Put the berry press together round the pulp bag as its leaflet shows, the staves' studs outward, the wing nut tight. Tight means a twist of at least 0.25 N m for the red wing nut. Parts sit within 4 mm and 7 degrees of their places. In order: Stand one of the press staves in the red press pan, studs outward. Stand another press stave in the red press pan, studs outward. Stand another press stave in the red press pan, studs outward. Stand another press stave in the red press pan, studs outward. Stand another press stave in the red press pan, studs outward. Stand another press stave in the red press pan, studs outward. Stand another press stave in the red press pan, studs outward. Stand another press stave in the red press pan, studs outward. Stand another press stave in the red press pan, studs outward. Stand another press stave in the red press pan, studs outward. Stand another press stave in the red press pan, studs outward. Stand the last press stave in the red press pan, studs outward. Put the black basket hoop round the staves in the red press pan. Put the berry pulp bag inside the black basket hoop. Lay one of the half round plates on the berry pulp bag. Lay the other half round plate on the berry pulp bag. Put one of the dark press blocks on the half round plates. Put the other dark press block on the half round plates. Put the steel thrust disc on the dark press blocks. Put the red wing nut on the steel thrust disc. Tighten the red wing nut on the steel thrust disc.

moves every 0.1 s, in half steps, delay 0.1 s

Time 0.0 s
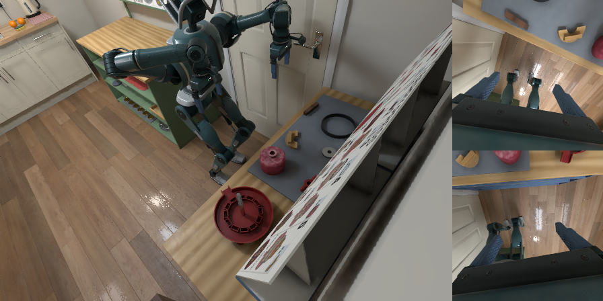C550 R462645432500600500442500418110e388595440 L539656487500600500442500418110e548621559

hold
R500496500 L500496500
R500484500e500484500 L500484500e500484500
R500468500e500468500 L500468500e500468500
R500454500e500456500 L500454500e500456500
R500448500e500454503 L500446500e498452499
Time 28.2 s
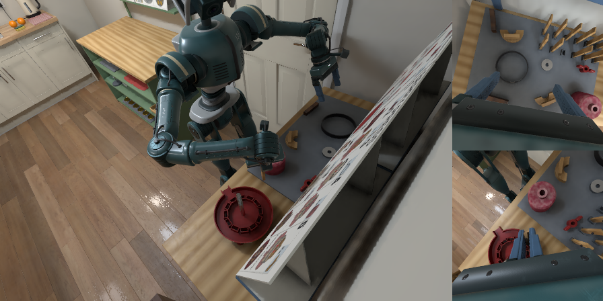C550 R503666365492590542598500520009e435625359 L582662444530591470430500429110e586637529

R471536458499464502500
R475538458500466500500
R477538459500470500500e507494500
R481536464498474499500e505486499
R486534471498480499500
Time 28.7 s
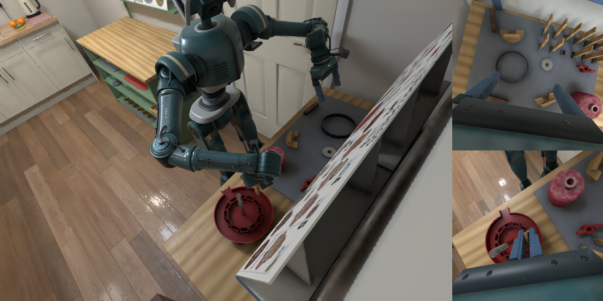C550 R497675355480590537588500548009e437625359 L582662444530591470430500429110e586637529

R494532483498488499500
R498532492
R501526498500498500500
R500520500
R502510501
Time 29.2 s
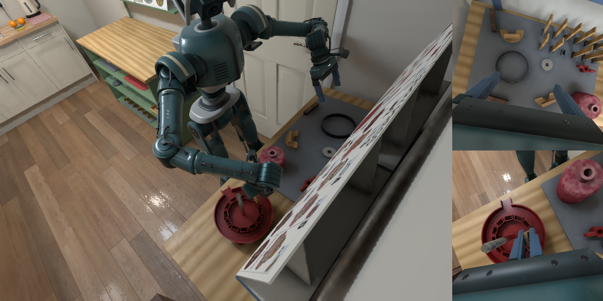C550 R496683352478591536585500553009e438627360 L582662444530591470430500429110e586637529

hold
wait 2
R499502502
R499504502
R499508502
R500510500
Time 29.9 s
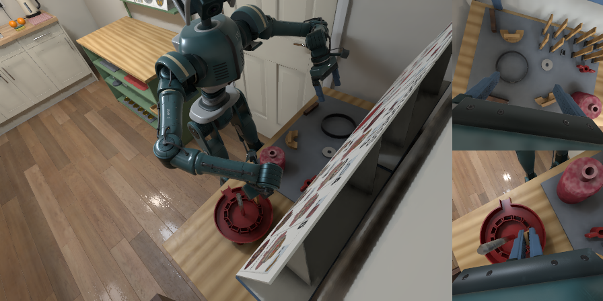C550 R496684353478591536585500553009e438628360 L582662444530591470430500429110e586637529

R500510500
R500510500
R500510500
R500508500
R500508500
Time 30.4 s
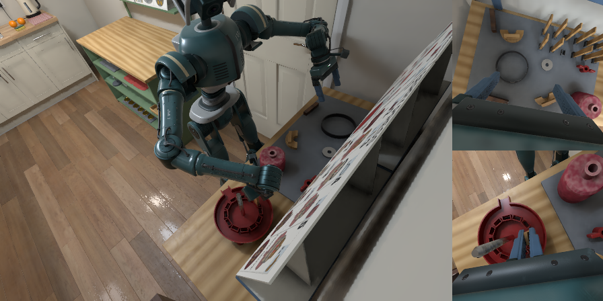C550 R496686353478591536585500553009e438629360 L582662444530591470430500429110e586637529

R500508500
R500510500
R500508500
R501506498
R500504500
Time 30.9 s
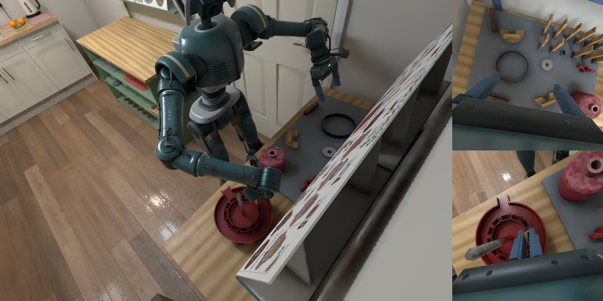C550 R496688353478591536585500553009e439630360 L582662444530591470430500429110e586637529

R500504500
R500504500
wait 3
R500502500
hold
hold
R500504500
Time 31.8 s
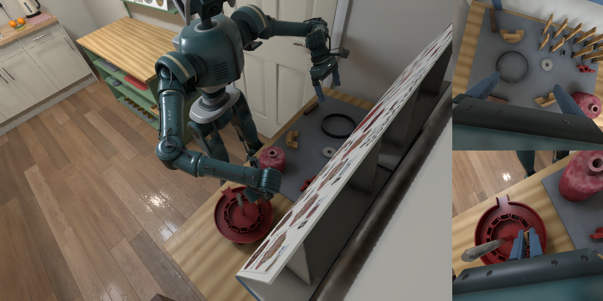C550 R496689353477591536585500553009e439630360 L582662444530591470430500429110e586637529

hold
R500500500
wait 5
R500500500500500500514
R500500500500500500510
hold
hold
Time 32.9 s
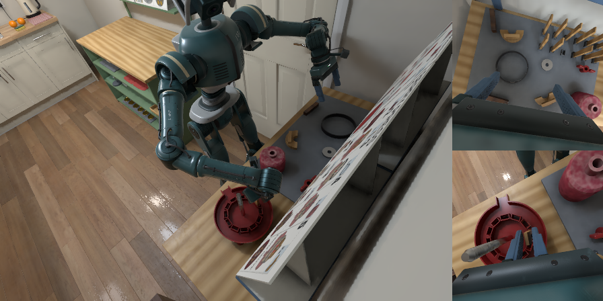C550 R496689353478591536585500553019e439630360 L582662444530591470430500429110e586637529

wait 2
R501494498
R501484498
R501470498
R500462500
R500456504500504500500
R501456510500508500506
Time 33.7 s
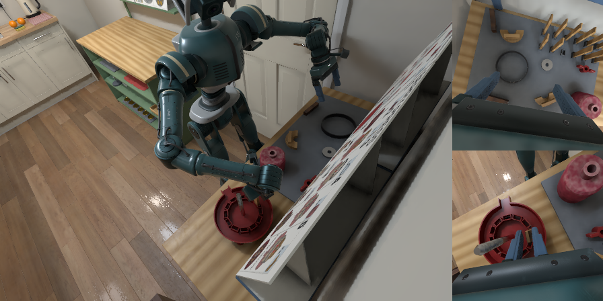C550 R496683352478591536585500552019e438627360 L582662444530591470430500429110e586637529

R508462518500516500500
R515468527500522500500
R517470535500530500500
R518468540500534500500
R523468541502536501500
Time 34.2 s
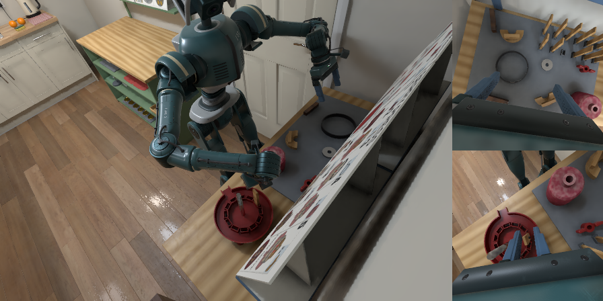C550 R499673359485591539594500535025e435625359 L582662444530591470430500429110e586637529

R526472538502538501503
R531476534501538498500e494490499
R531480530501538498503e494490499
R532486525500538500500e498494499
R532492521500538500500
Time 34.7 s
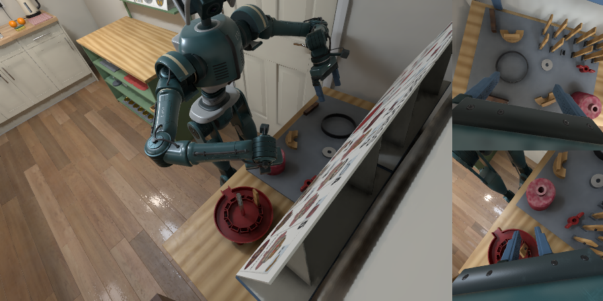C550 R506667368500591542600500501030e433624359 L582662444530591470430500429110e586637529

R532496516500536500500
R533498514500536500500
R535502511500538500500
R535506506500538500500
R536508505501538498500
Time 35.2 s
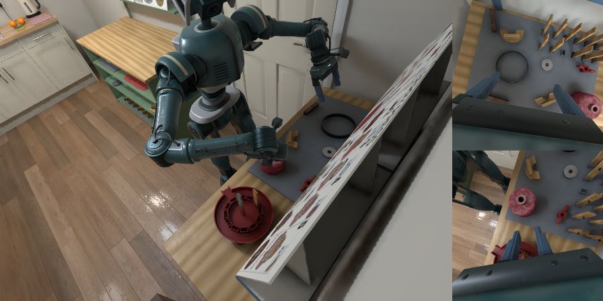C550 R515666372513591539595500468030e434624359 L582662444530591470430500429110e586637529

R536508505501536498500
R536508505500536500500
R536508505500538500500e509496501
R536508505500538500500
R536506505500538500500
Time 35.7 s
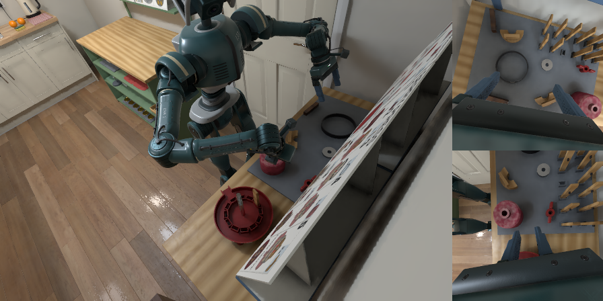C550 R525668373526591533578500438030e436625359 L582662444530591470430500429110e586636529

R536506505500536500500
R536506502500538500500
R535506504500538500500
R533506503500538500500
R535506504498538499500
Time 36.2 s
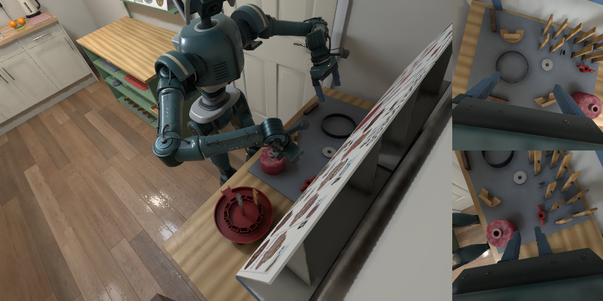C550 R534670374535591522553501415030e440625360 L582662444530591470430500429110e586636529

R536506502499538497500
R535506504501536498500e524494502
R535508504500536500500
R535506504500538500500
R532508505500538500500
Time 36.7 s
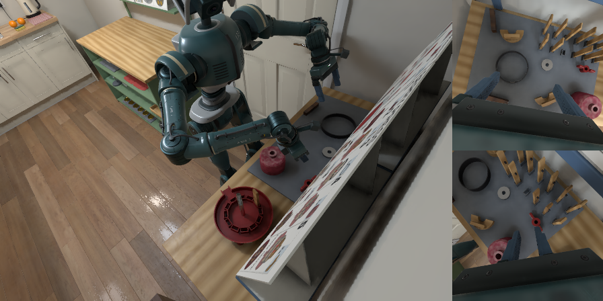C550 R542671375541591510525500403030e446625360 L582662444530591470430500429110e586636529

R531508502500538500500
R533508503500538500500
R533506503500538500500
R533506503500538500500
R531506502500538500500
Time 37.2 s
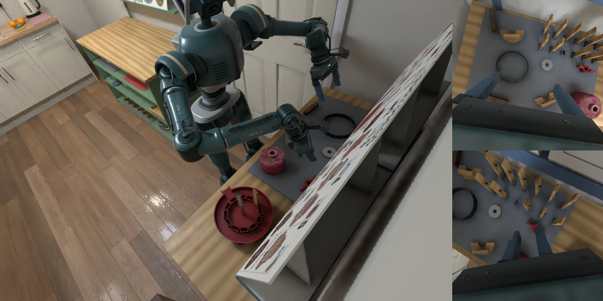C550 R552674376542591495487500401030e457625363 L582662444530591470430500429110e586636529

R531506502500538500500e542494515
R530506504500536500500
R532506505500536500500
R532510505500538500500
R533512503498538499500
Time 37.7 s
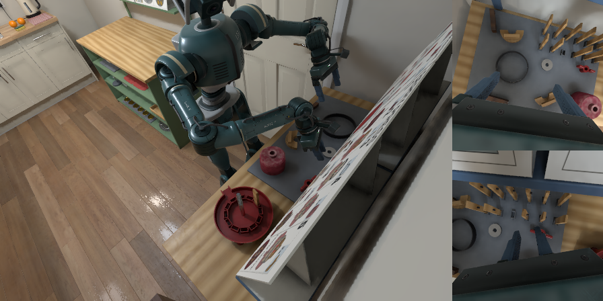C550 R561675377537591481454500411030e469625368 L582662444530591470430500429110e586636529

R532520500498534499500
R532528497500530500500
R531538490500524500500
R529546486500516500500
R522550485500508500500
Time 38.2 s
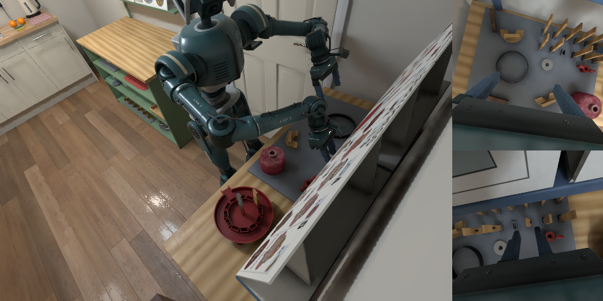C550 R568681376531591472433500426030e478628374 L582662444530591470430500429110e586636529

R518550485
R517546487e514516515
R514540487
R510528490
R506520494
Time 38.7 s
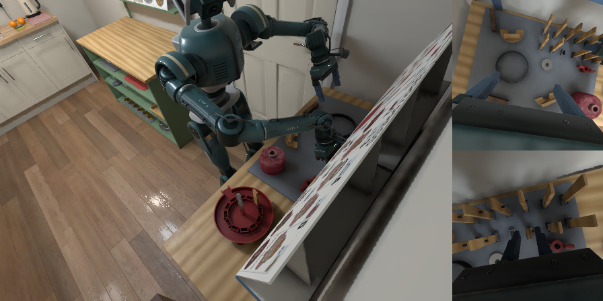C550 R573695372530591471430500428030e483634380 L582662444530591470430500429110e586636529

hold
R500504500
hold
hold
R500500500500500500470
hold
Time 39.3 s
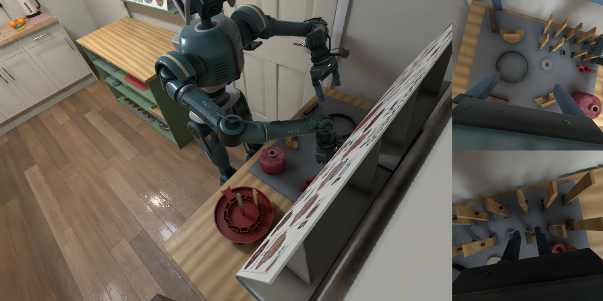C550 R574697372530591471430500428030e484634380 L582662444530591470430500429110e586636529

hold
hold
hold
hold
hold
hold
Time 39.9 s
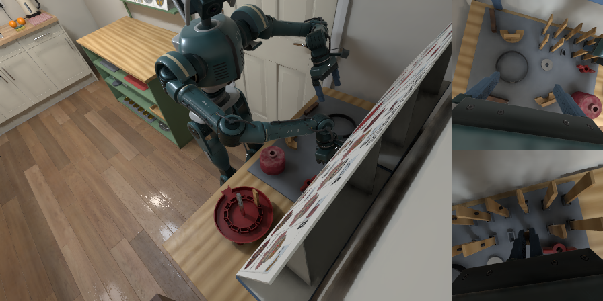C550 R574697372530591471430500428009e484634380 L582662444530591470430500429110e586636529

R500494500
R500486500
R500482500
R500480500
R496476502
R493468505
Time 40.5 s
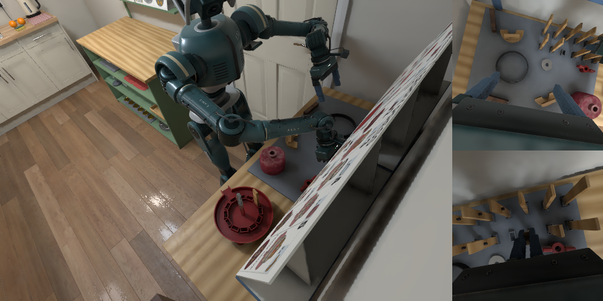C550 R574693372530591471430500428009e483632379 L582662444530591470430500429110e586636529

R487460511
R482450515
R478442518e486468480
R475440516500498500500e482466478
R471442514500488500500e471470474
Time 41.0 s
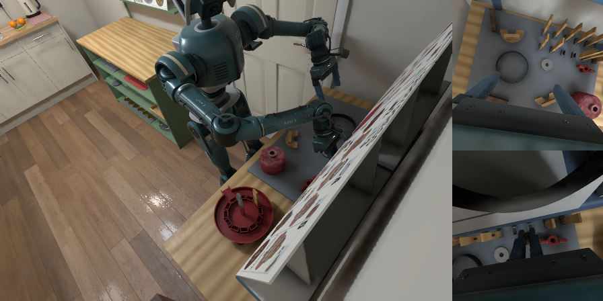C550 R570680375530591471430500428009e479626374 L582662444530591470430500429110e586637529

R467448509502478501500
R466460499502470501500
R467476493500466500500
R468488488500464500500
R469492487500462500500
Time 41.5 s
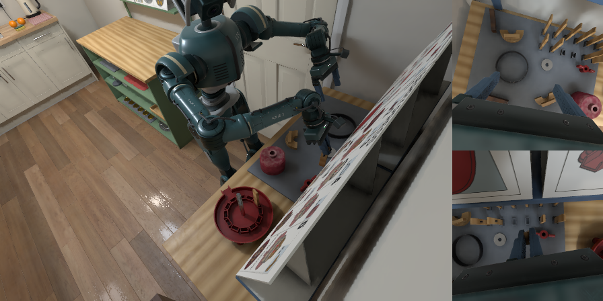C550 R561670376537591479449500414009e467622367 L582662444530591470430500429110e586637529

R470496485500462500500
R470498485500464500500
R470498485500464500500
R470496485500464500500
R470496485499464502500e460494489
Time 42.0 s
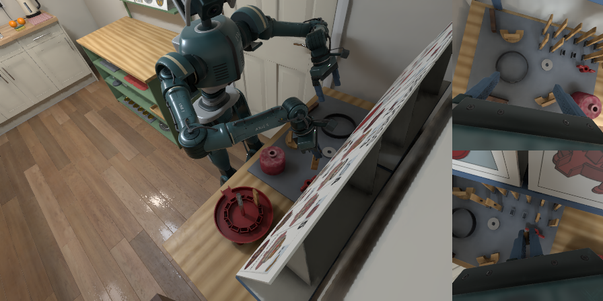C550 R553668372542590492481500402009e455624362 L582662444530591470430500429110e586637529

R470494485499464502500
R470494485502464501500
R468496484502464501500
R466496483500462500500
R465498485500462500500
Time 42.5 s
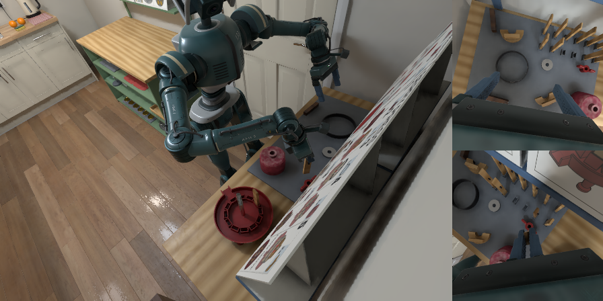C550 R544667368542591506514500401009e446623360 L582662444530591471430500429110e586636529

R467496486500464500500
R469494487500464500500
R467494486500464500500
R465498485500464500500
R467498486500462500500
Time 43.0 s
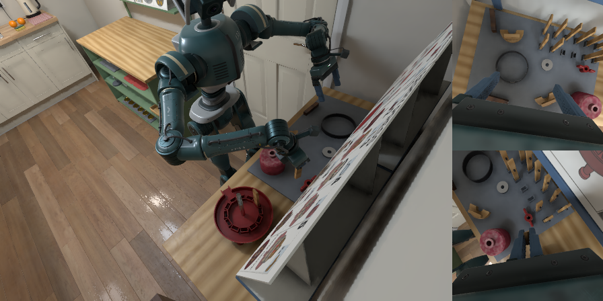C550 R535666364537591520546500411009e440624359 L582662444530591470430500429110e586636529

R467498486499462502500
R467498486499464502500
R465498485500464500500e489492498
R465498485500464500500
R465496485500462500500
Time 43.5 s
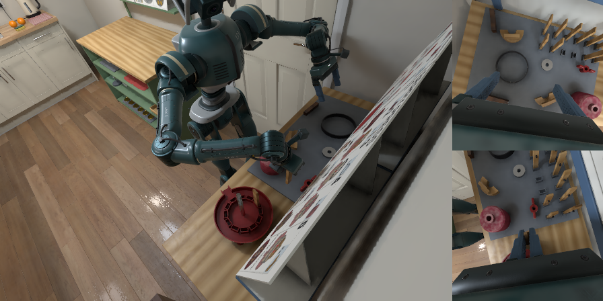C550 R527665360529591531573500431009e438623359 L582662444530591470430500429110e586636529

R465498485500462500500
R465498485500464500500
R463500484500464500500
R463500481500464500500
R460506477499464502500
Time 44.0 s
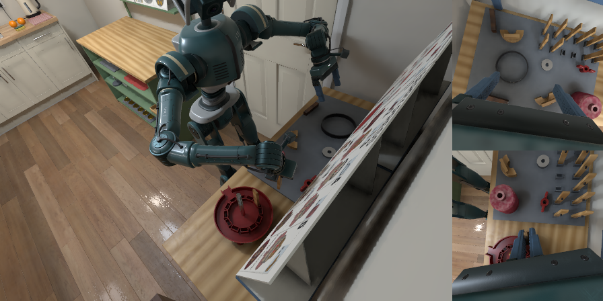C550 R517665356517591539591500459009e437623359 L582662444530591470430500429110e586636529

R457510475499464502500
R453520473500464500500
R452530470500466500500
R454536471500470500500
R458538473500474500500
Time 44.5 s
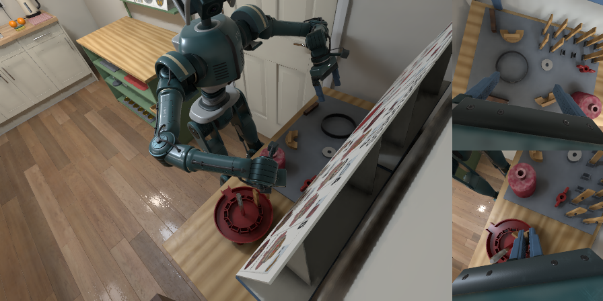C550 R505670349504591542599500490009e436625359 L582662444530591470430500429110e586636529

R468540479498480499500
R480540486497488501500e496506500
R490536494499494502500e500504500
R498528496
R501522498
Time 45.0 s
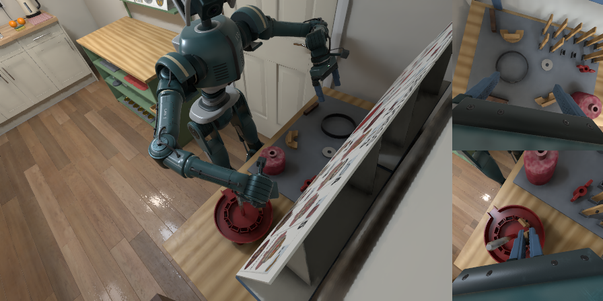C550 R499680345498591542600500503009e435627360 L582662444530591470430500429110e586637529

R500518500
R500510500
hold
hold
hold
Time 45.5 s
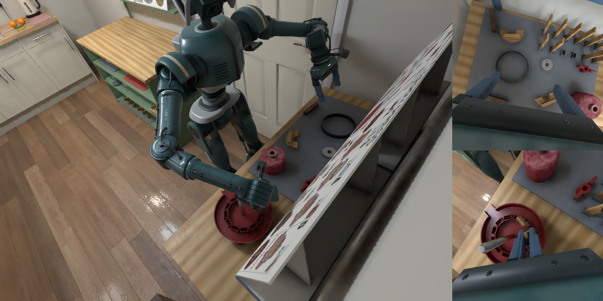C550 R499683344498591542600500503009e436628360 L582662444530591470430500429110e586637529

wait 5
R500504500
R500506500
R500508500
R500508500
R500510500
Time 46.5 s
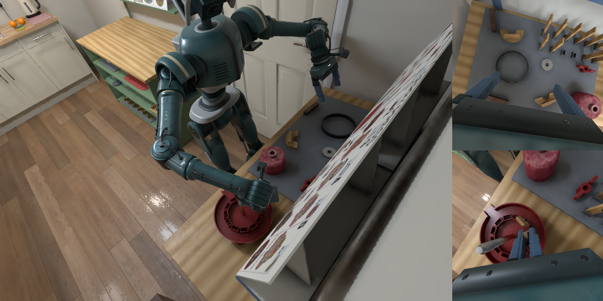C550 R499684344498591542600500503009e436629360 L582662444530591470430500429110e586637529

R500510500
R500510500
R498510499
R498510499
R500508500
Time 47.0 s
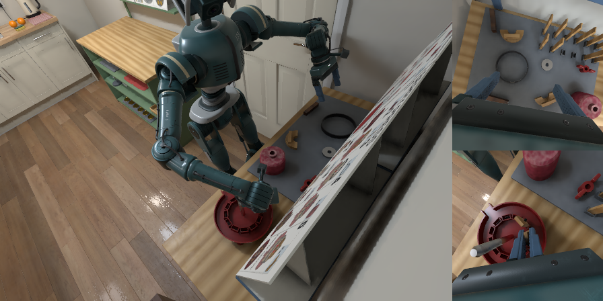C550 R499687345498591542600501503009e436630360 L582662444530591470430500429110e586637529

R500508500
R500506500
R500504500
R500504500
R500504500
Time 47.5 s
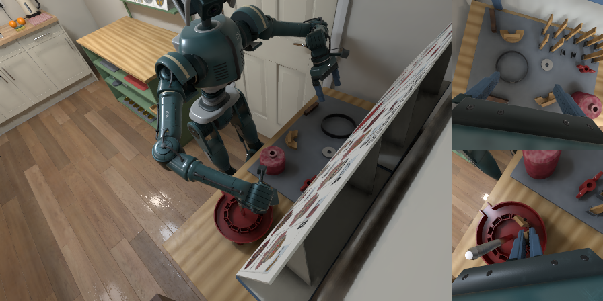C550 R499688345498591542600500503009e436631360 L582662444530591470430500429110e586637529

R500504500
hold
R500502500
R500504500
hold
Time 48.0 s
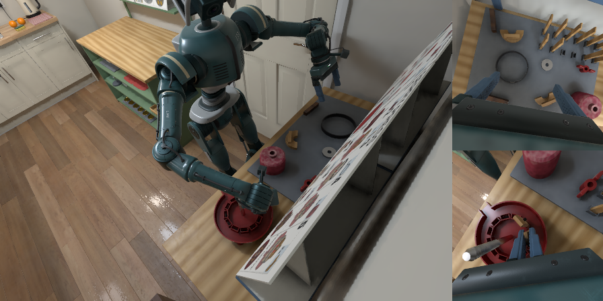C550 R499689345498591542600500503009e436631360 L582662444530591470430500429110e586637529

R500500500
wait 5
R500500500500500500514
R498500499500500500510
hold
hold
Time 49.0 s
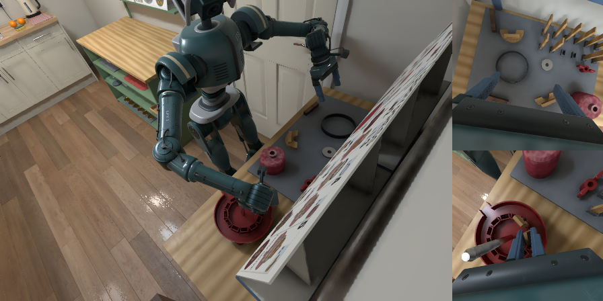C550 R499689344498591542600500503019e436631360 L582662444530591470430500429110e586637529

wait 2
R502492501
R502484501
R500472500
R500464500
R503458502500502500500
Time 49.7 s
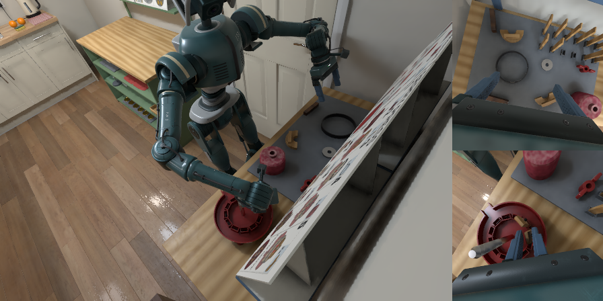C550 R499685344498591542600500503019e435629360 L582662444530591470430500429110e586637529

R508458507500508500503
R514464512500516500500
R520470521500524500504
R526472524500530500500
R529470526501534498500
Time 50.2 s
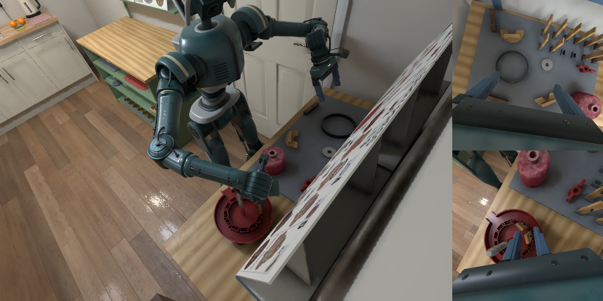C550 R503675348504591541599500489026e433627359 L582662444530591470430500429110e586637529

R532474525501536498500
R533478523500538500504
R532484521500538500500e494490499
R534490517500538500500
R533496514500538500500
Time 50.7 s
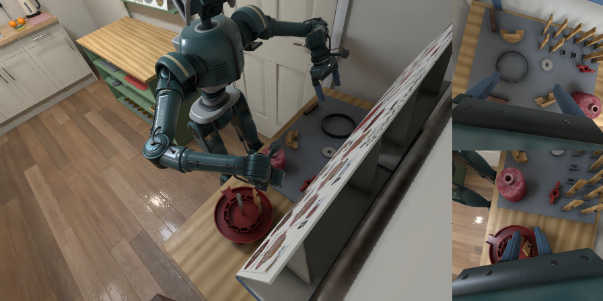C550 R511670354518591537590500457030e431625359 L582662444530591470430500429110e586636529

R534500513501538498500
R533500510501538498500
R532502509500538500500
R533504510500538500500
R533508510500536500500
